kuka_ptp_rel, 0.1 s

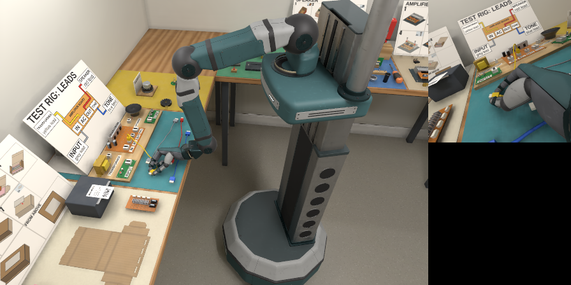R joints 2 95 98 -83 73, 568 18 811, 70 55 -45, 62 -79 0, 3, tips 16 33 124, 16 58 126, 7 44 72. Torso joints 830. Base. Camera 426 836 1711, -9 -72 -69, -99 14 -2

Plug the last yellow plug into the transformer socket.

PTP_REL {A1 0.03, A2 -0.59, A3 0.63, A4 0.10, A5 -0.21}
GRIP(0.0)
SET_thumb({thumb_x 0.0, thumb_y 2.5, thumb_z -1.0})
SET_index({index_x 0.5, index_y -2.5, index_z -1.0})
SET_middle({middle_x 0.0, middle_y 0.0, middle_z -1.0})
